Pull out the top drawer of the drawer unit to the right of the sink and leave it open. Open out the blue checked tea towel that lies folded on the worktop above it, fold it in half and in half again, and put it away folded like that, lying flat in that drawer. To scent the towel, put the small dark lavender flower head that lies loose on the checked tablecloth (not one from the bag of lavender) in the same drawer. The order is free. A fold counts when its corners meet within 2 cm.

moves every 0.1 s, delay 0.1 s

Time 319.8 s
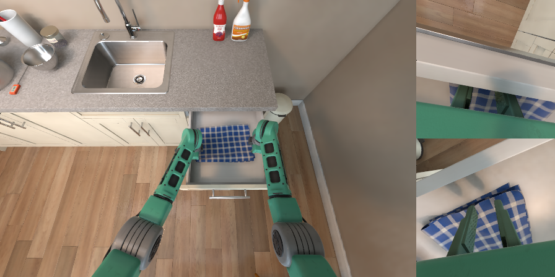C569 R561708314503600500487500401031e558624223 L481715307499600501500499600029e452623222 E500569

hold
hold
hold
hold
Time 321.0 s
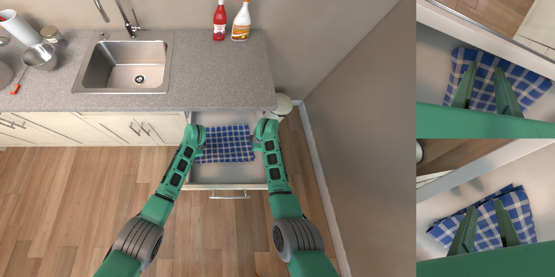C569 R561708315503600500486500401031e558624223 L486706309499600500476499597030e454622223 E500569

L509494504500488500500
hold
hold
hold
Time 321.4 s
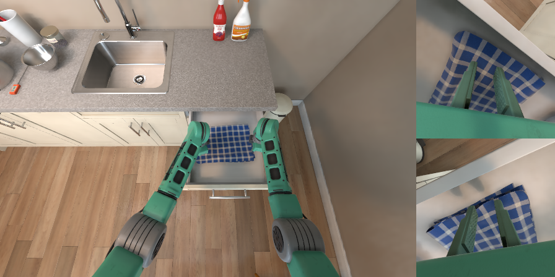C569 R561708315503600500486500401031e558624223 L488705310499600500466500594030e455621224 E500569

hold
hold
hold
R498500495501506502491
R497499491502513504500
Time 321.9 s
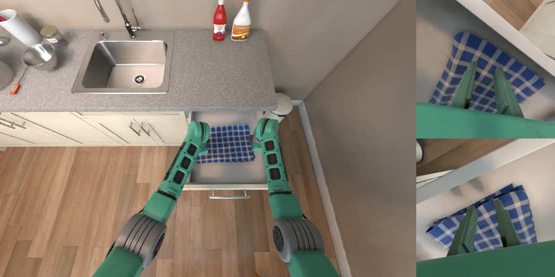C569 R561708315503600500485500401031e558625222 L488705310499600500466499594030e455621224 E500569

R497499488502517506500
R497499488503517506500
R497498489503516506500
R496499489502516506500
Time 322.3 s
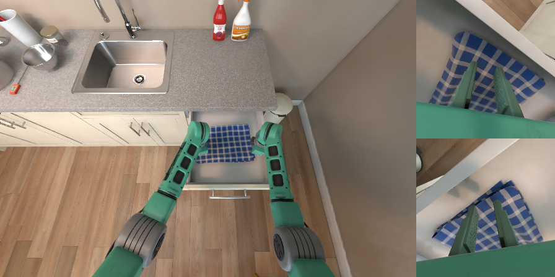C569 R560707310496600504463502407022e559628214 L488705310499600500466500594030e455621224 E500569

R497499489502517506500
R497499489502517505500
R497499489503516505500
R497498491503515505500
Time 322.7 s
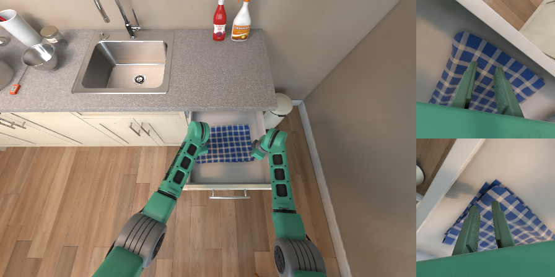C569 R559707306490599508442501418022e559630206 L488705310499600500466500594030e455621224 E500569

R498499494501510504500
hold
R500500500
hold
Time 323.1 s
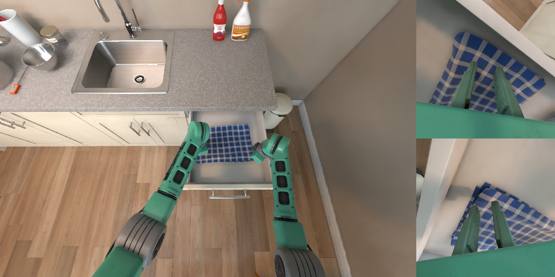C569 R558706304487598512433500426022e559631203 L488705310499600500466499594030e455621224 E500569

hold
hold
hold
R503502494497505497497
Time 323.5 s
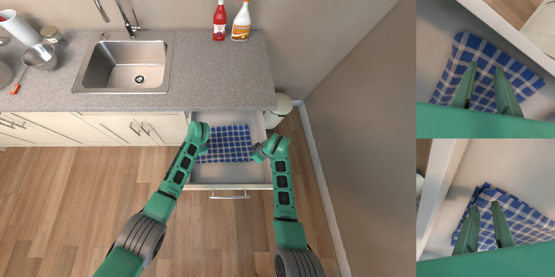C569 R558706304487598512433500425022e559631203 L488705310499600500466499594030e455621224 E500569

R506505488493511494500
R508506484491513492500
R508506484491513492500
R507506485491513492500
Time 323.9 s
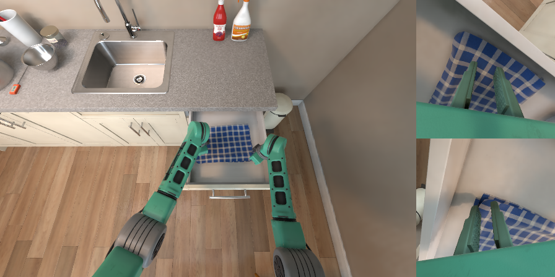C569 R561709298497600502422499437019e558631203 L488705310499600500466499594030e455621224 E500569

R506507487492512493500
R504508492495507496500
R502509496
R500511498
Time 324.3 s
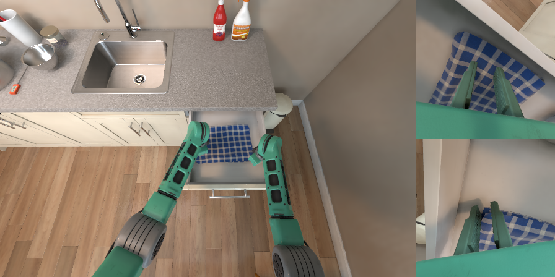C569 R563712294503600495416500446019e558631205 L488705310499600500466499594030e455621224 E500569

R500511499500500500500
R499508501
R499504503
R498502504
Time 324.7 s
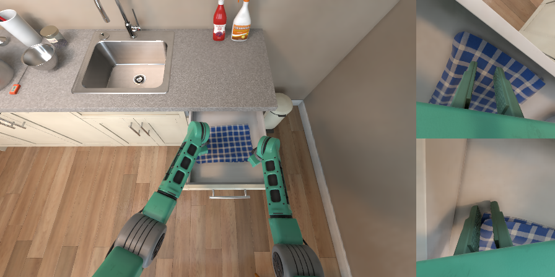C569 R562715294503600494415500447019e558631206 L488705310499600500466499594030e455621224 E500569

R497501505
R496500506
R496500506
R497500504
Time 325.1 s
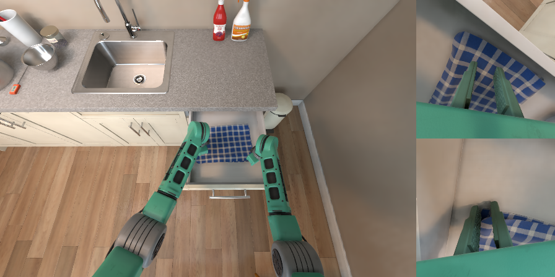C569 R561715297503600495416500446019e558630208 L488705310499600500466499594030e455621224 E500569

R499501502
hold
R500500501
hold
hold
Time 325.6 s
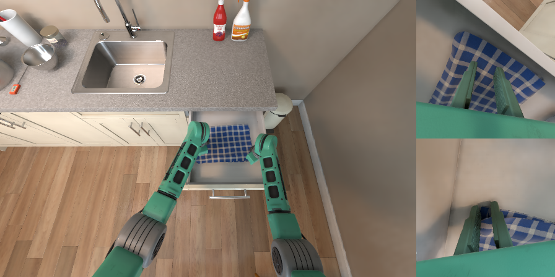C569 R561716297503600495416500446019e558630209 L488705310499600500466499594030e455621224 E500569

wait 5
R499500501500500500494
R499500501500500500491
hold
R499501500
R499501499500500500494
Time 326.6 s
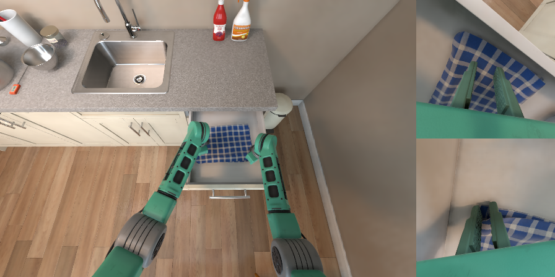C569 R560716297503600495416500446009e557630209 L488705310499600500466499594030e455621224 E500569

R499501499500500500495
R499501499
hold
R499501500
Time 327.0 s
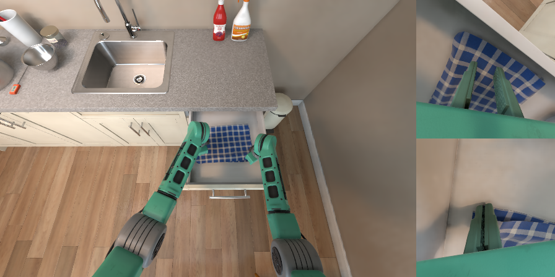C569 R560716297503600495416500447002e557630209 L488705310499600500466499594030e455621224 E500569

hold
hold
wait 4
R501499500500496500500
R502498500499492500500
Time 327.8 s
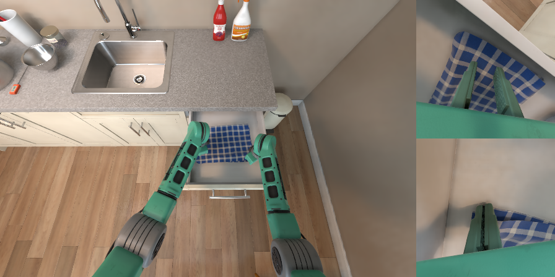C569 R560716297503600495417500445002e557630209 L488705310499600500466499594030e455621224 E500569

R504497501499488499500
R506498502500485499500
R507499502500482500500
R507500501500483500500
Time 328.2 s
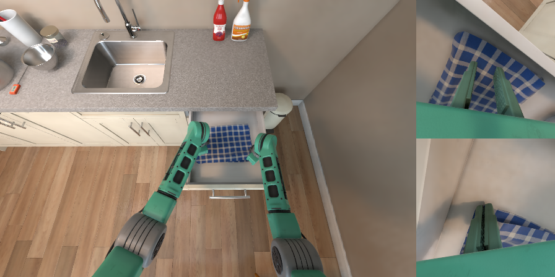C569 R562715298505600495429500429002e558630209 L488705310499600500466499594030e455621224 E500569

R506500502500485500500
R505501501500487500500
R504502500500491500500
R503501500500495500500
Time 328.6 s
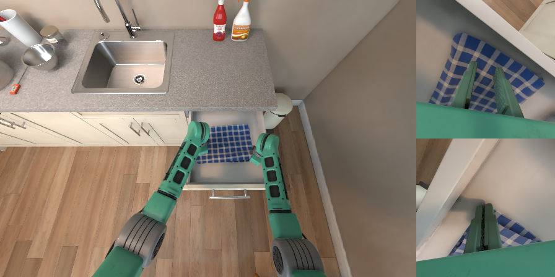C569 R564716298506600496443500418002e558630209 L488705310499600500466499594030e455621224 E500569

hold
hold
hold
R500499500500500500512
R500498500
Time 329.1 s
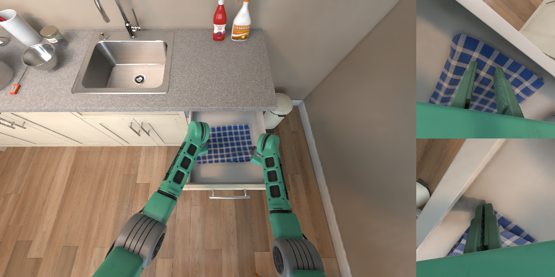C569 R564716298506600496445500417002e558630209 L488705310499600500466499594030e455621224 E500569

hold
hold
hold
hold
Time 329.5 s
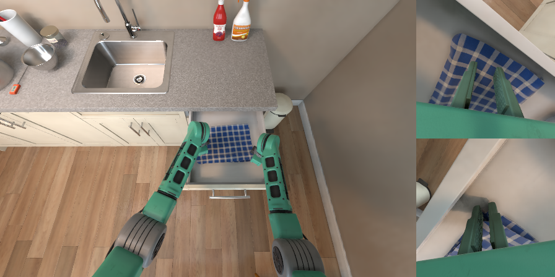C569 R564715298506600496445500417014e558630209 L488705310499600500466499594030e455621224 E500569

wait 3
R503499498
R506496496500500500510
R507491495501502501500
R504486497503504503522
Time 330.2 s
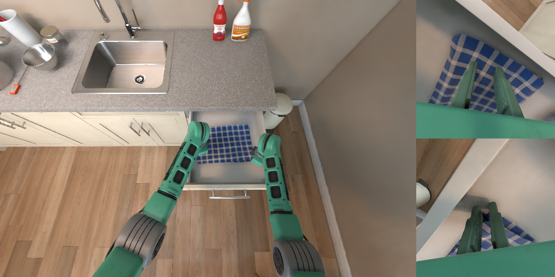C569 R566714297506600496445500417014e558630207 L488705310499600500466499594030e455621224 E500569

R498484502505506506500
R492484506506507509531
R486486513507507510500
R483489516507507509500
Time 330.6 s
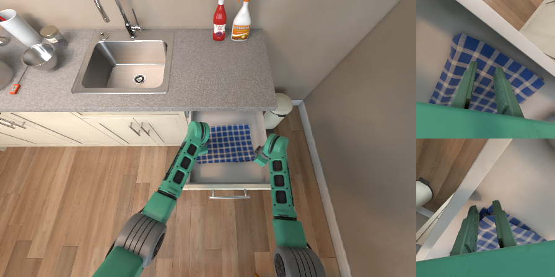C569 R564708298496600503438500422034e559631203 L488705310499600500466500594030e455621224 E500569

R487494512505505506500
hold
hold
hold
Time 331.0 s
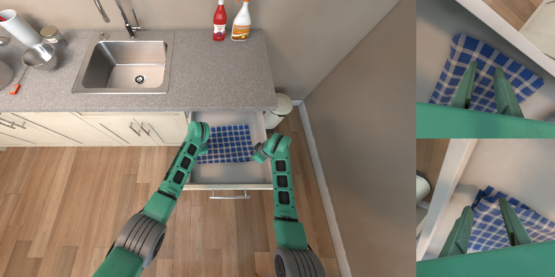C569 R560705302490599509433500426046e559631203 L488705310499600500466499594030e455621224 E500569

hold
R499501500500489499494
R498502500500477498500
R497502500500463496500
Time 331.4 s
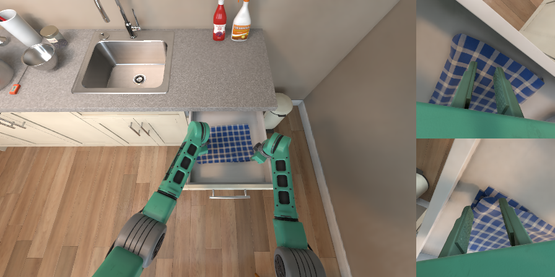C569 R560706302490599508445501417046e559631204 L488705310499600500466499594030e455621224 E500569

R497502500500453495500
R497503500500447494500
R496504500500444494500
R497504500500444494500
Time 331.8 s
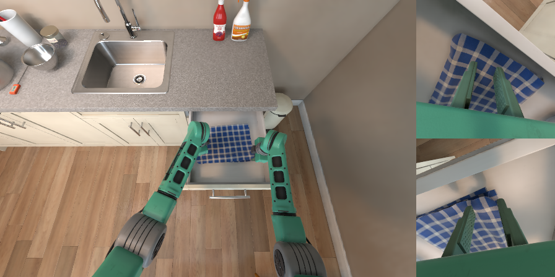C569 R558707302494600502513503401040e558629208 L488705310499600500466499594030e455621224 E500569

R497503501500446495500
R498502501500455496500
R498502501500465497500
R499501500500480498500
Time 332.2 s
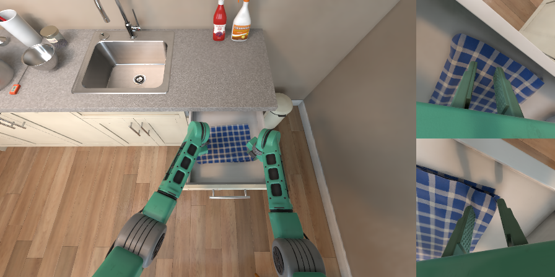C569 R558708303499600500570500429040e557628210 L488705310499600500466499594030e455621224 E500569

hold
R500500500
hold
hold
R501504500498500497509
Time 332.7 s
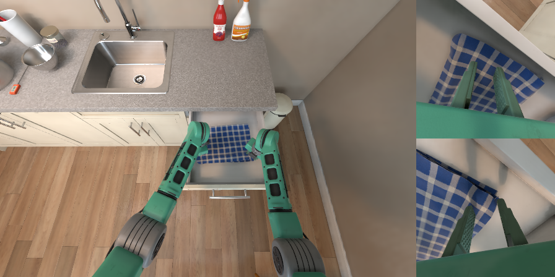C569 R557708303500600500575500434040e557628210 L488705310499600500466499594030e455621224 E500569

R501508499496500495500
R501510499496500495500 L500500500
R501509499497500497500
R501507500497500497500
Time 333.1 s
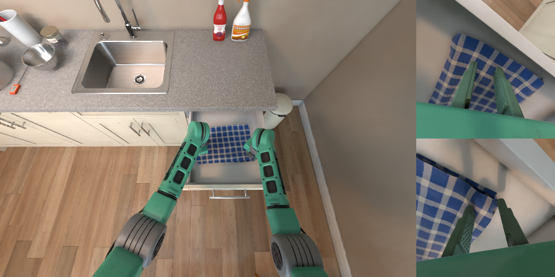C569 R558712302506600495575492434046e557627213 L488705310499600500466499594030e455621224 E500569

R500505500497500497500
hold
hold
hold
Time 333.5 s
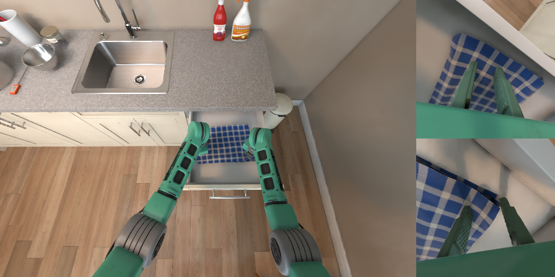C569 R558713302509599492574488434049e556627216 L488705310499600500466499594030e455621224 E500569

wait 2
R501500501500500499500
R501499501
R502499502499500499500
R504499502
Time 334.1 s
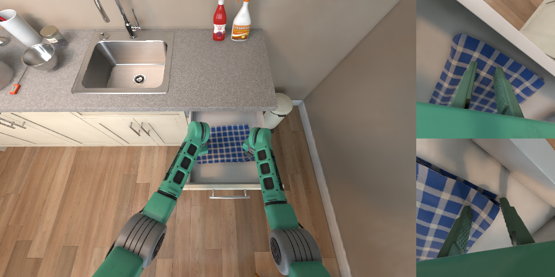C569 R558713302509599492574488434049e556627216 L488705310499600500466499594030e455621224 E500569

R505500502
R505500501
R503501501
R502500502
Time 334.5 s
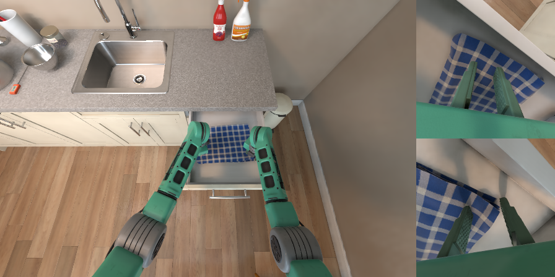C569 R560713303510599491574487434049e556626217 L488705310499600500466499594030e455621224 E500569

hold
hold
hold
R500498500
R501495500501500501500
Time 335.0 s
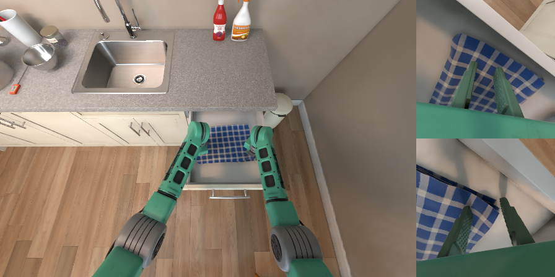C569 R560713303510599491574487434049e556626218 L488705310499600500466499594030e455621224 E500569

R500491500502500502500
R499489499503500503500
R498488499504500504500
R497489499504500505500
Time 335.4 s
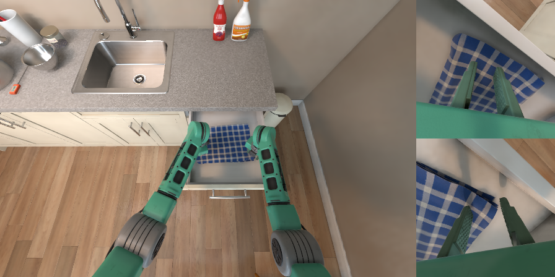C569 R560709303506600495575493434049e557627214 L488705310499600500466500594030e455621224 E500569

R498493499
R499497499501500502500
hold
hold
